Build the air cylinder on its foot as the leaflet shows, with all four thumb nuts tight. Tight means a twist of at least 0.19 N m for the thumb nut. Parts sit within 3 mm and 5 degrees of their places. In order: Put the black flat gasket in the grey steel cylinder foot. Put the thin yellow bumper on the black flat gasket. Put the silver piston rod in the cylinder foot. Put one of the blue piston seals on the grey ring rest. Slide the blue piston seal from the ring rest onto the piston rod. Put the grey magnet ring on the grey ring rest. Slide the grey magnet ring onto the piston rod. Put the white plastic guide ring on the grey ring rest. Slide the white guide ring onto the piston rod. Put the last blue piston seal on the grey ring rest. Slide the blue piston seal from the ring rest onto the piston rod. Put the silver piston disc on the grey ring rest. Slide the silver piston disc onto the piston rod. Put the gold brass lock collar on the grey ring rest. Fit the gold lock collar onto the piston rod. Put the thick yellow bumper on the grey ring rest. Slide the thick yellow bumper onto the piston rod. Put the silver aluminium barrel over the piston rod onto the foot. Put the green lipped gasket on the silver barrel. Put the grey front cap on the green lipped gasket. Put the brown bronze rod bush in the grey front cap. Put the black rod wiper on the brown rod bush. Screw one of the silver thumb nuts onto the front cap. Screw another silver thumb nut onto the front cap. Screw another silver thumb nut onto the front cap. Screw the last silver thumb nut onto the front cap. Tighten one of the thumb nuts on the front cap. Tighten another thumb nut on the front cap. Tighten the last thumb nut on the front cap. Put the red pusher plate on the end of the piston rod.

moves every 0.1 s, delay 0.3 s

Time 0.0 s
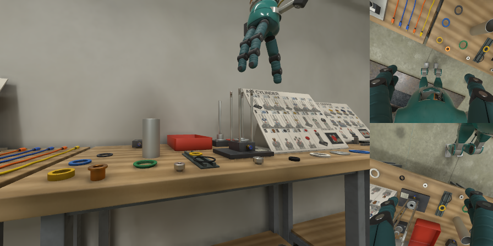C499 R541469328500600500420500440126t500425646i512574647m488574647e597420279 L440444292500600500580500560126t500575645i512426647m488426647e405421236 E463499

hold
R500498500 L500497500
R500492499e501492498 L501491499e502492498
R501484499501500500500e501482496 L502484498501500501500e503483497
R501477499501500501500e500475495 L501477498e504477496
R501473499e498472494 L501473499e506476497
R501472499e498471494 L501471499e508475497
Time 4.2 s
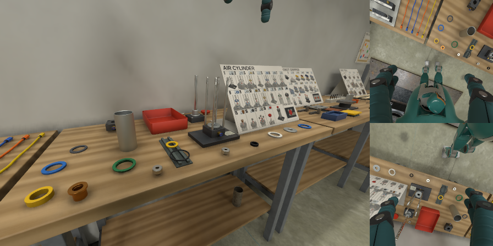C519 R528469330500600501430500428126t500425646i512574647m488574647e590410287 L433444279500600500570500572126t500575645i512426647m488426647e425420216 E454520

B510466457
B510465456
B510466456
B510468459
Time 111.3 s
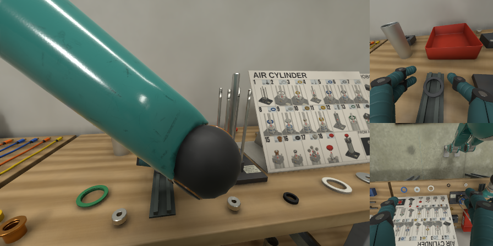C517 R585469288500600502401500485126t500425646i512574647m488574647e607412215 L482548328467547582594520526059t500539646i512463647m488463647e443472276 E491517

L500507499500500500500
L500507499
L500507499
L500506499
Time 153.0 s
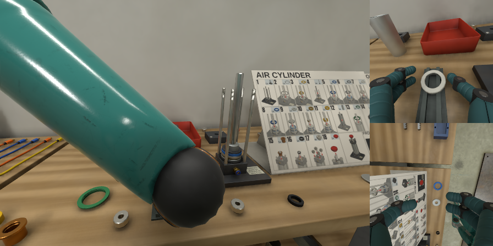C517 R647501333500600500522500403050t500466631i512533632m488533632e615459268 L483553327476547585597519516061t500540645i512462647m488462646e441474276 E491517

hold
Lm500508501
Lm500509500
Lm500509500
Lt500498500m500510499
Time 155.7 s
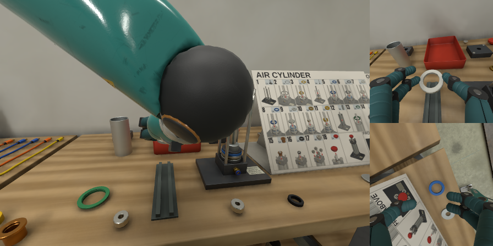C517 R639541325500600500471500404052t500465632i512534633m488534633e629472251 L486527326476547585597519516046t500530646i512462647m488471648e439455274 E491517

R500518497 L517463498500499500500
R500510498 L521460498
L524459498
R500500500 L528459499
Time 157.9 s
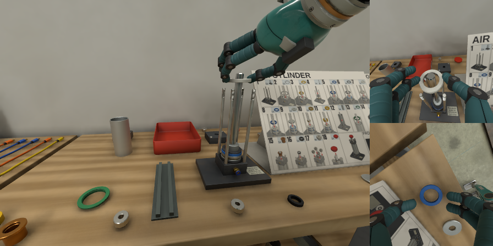C517 R637554322500600500464500407052t500465632i512534633m488534633e629475250 L526497328476547585597519517046t500530646i512462647m488471648e470446266 E491517

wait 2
L501501500499500500500
L501502501498500501500
L501504501
L500505500
L500509500
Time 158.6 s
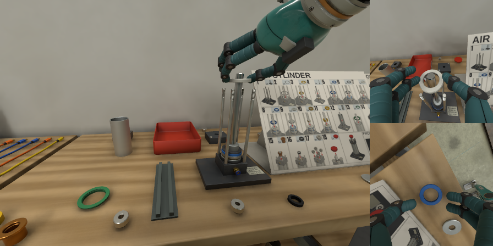C517 R637553322500600500464500407052t500465632i512534633m488534633e629475250 L526498328476548584597519517046t500530646i512462647m488471648e470446266 E491517

L500513501
L500517501
L499520500
L500525500
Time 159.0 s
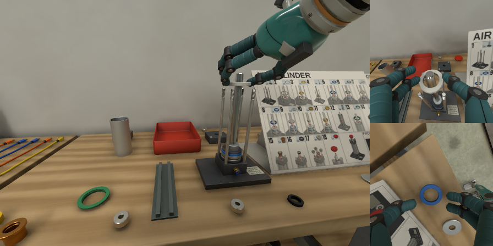C517 R637553322500600500464500407052t500465632i512534633m488534633e629475250 L526501328475548584597520517046t500530646i512462647m488471648e471448267 E491517

L500530500
L500531501
L500530500
L501527500
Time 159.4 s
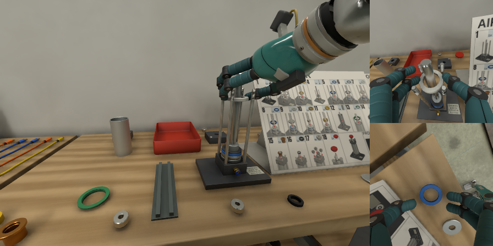C517 R637553322500600500464500407052t500465632i512534633m488534633e629475250 L526511328475548584597520517046t500530646i512462647m488471648e472454268 E491517

L502524500
L501521500
L500519500
L500517500499500500500
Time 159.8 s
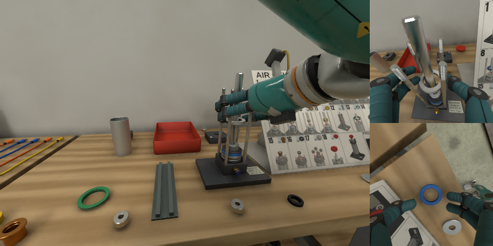C517 R637553322500600500464500407052t500465632i512534633m488534633e629475250 L526523328475548584597520517046t500530646i512462647m488471648e475462268 E491517

L500513500
L500507500
hold
hold
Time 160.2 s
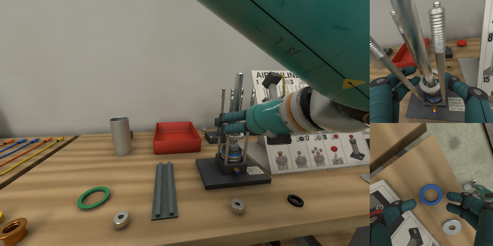C517 R637553322500600500464500407052t500465632i512534633m488534633e629475250 L526531328475549584596520517046t500530646i512462647m488471648e476467267 E491517

L500500500
L499501500499500500500
L499502499498500500500
L499503499498500500500
hold
L500502500
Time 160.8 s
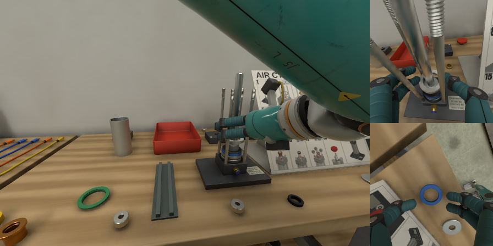C517 R637553322500600500464500407052t500465632i512534633m488534633e629475250 L526532328475550583597520516046t500530646i512462647m488471648e476467268 E491517

L500502500
L500502500
L500501500
L500501500
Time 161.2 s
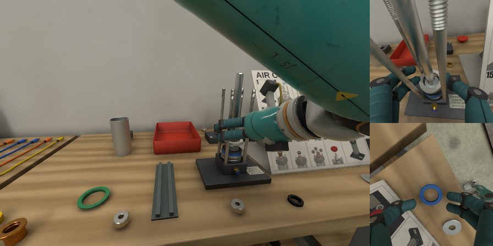C517 R637553322500600500464500407052t500465632i512534633m488534633e629475250 L526533328475551583597521516046t500530646i512462647m488471648e476468268 E491517

L500501500
L500502500
L500502500
L500503500
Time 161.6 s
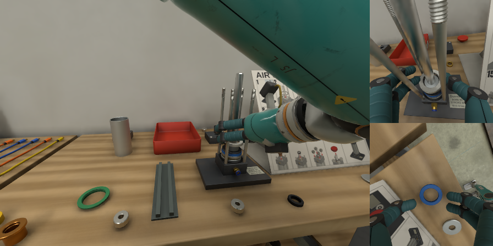C517 R637553322500600500464500407052t500465632i512534633m488534633e629475250 L526534328475551583597521516046t500530646i512462647m488471648e476468268 E491517

L500505500
L500506500
L500505500
L500503500
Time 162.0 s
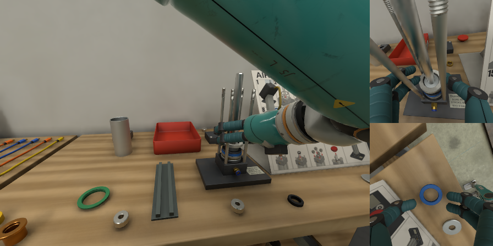C517 R637553322500600500464500407052t500465632i512534633m488534633e629475250 L526535328475551583597521516046t500530646i512462647m488471648e476469268 E491517

hold
hold
R502505501
R503510502500501501500
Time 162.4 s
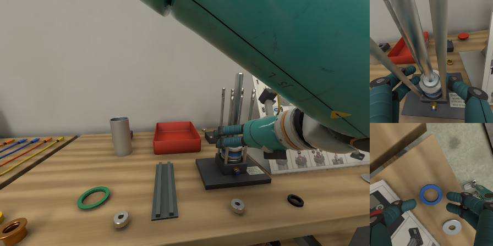C517 R637553322500600500464500407052t500465632i512534633m488534633e629475250 L526537328475551583596521516046t500530646i512462647m488471648e476470267 E491517

R502512501
R501510501
R501508501
R500506501
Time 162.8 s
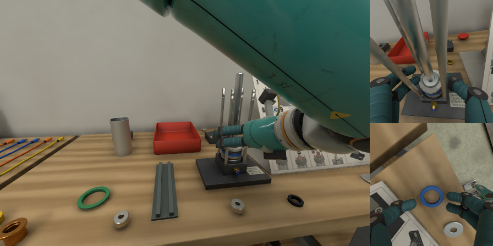C517 R638556322499600500463500407052t500465632i512534633m488534633e629478251 L526537328475551583597521516046t500530646i512462647m488471648e476470267 E491517

hold
R500502500
hold
hold
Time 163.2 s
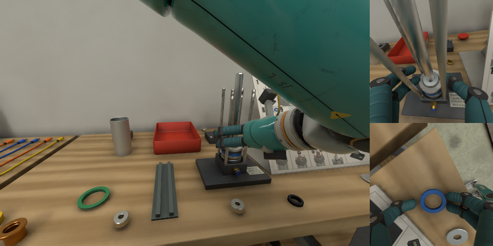C517 R638559323499600500463500407052t500465632i512534633m488534633e628479252 L526537328475551583597521516046t500530646i512462647m488471648e476470267 E491517

Rt500506498i500495498m500495498
hold
R500501500i500495498
Rt500501499i500497499m500497499
R500499500t500496501i500495499m500499499
Ri500495500
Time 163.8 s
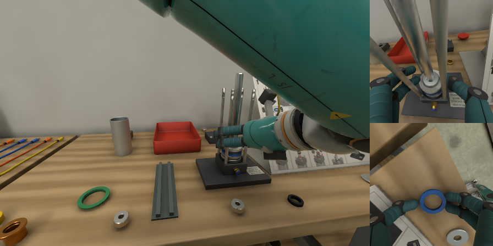C517 R638559323499600500463500407043t500470630i512530631m488530631e628479252 L526537328475551583597521516046t500530646i512462647m488471648e476470267 E491517

Ri500495500
Ri500495500
Ri500499500
Rt500503499m500498500
